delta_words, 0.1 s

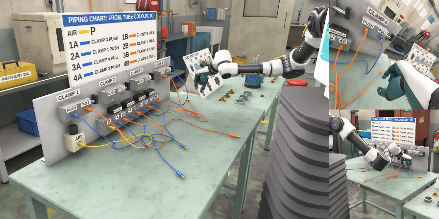R 187 415 1298, -13 99 8, -51 -13 85, 14, tips 15 27 124, 15 67 125, 6 44 74, -10 41 66, -21 39 60. Base. Camera 528, 0 38 92, 100 -1 0

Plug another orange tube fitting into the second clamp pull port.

R left 4 down 6 away 12 tipaway 3 ccw 8 tipright 2 close 1t500500500i500500500m500500500r500499500l500500500 B500500500
